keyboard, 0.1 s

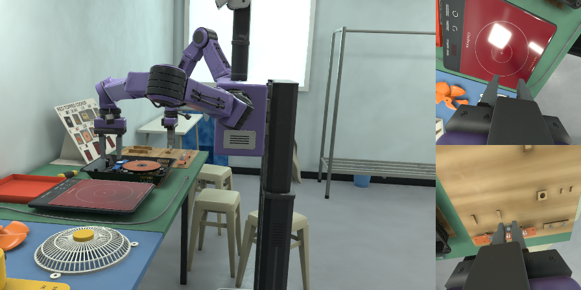R -216 423 1921, 0 100 1, 11 -1 99, 17. L -339 331 1268, 0 100 -1, 100 0 6, 41. Base. Camera 510, 1 22 98, 100 -4 0

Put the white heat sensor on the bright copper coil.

R> a6 s22 x17
